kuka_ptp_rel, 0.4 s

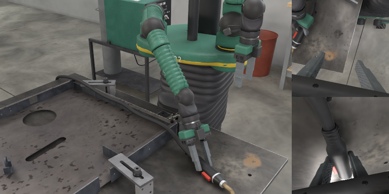R joints -26 81 29 63 -55 13 16, 530 281 775, 28 46 -84, -87 50 -1, 37. L joints 6 1 -22 130 1 49 51, 326 336 1052, 0 0 -100, -98 18 0, 73. Torso joints 679. Base. Camera 1452 602 1567, -75 -46 -47, -51 86 -2

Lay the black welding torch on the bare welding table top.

R: PTP_REL {A1 0.14, A2 0.91, A3 0.76, A4 -1.05, A5 0.06, A6 0.60, A7 -0.93}
R: GRIP(72.0)
L: PTP_REL {A1 -0.02, A2 -0.02, A3 0.02, A4 0.01, A5 -0.03, A6 0.00, A7 0.07}
